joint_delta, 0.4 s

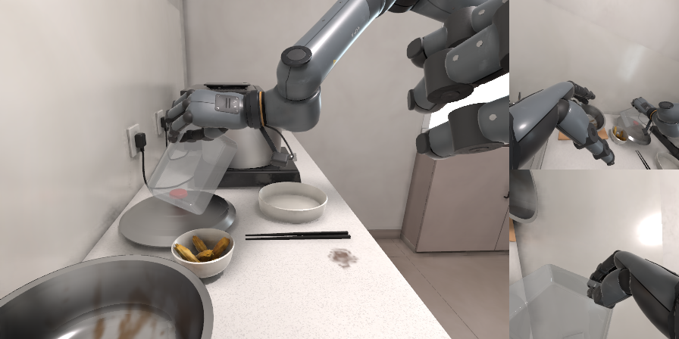R joints 111 29 -125 74 -154 54 -99, 791 -118 249, 67 -54 -51, 74 47 48, 0, tips 17 40 122, 24 55 124, 6 53 124, -13 50 121. L joints 9 34 26 129 75 -76 44, 533 276 361, 21 -82 -53, -98 -13 -18, 96, tips 17 13 122, 29 -106 124, 6 -107 125, -18 -107 121. Torso joints 729. Camera 681 422 371, -5 -94 -33, -100 5 1

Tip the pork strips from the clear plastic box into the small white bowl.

R481593527487542354539500t503524489i499485493m500492496r500497498 L500500500500500500500500
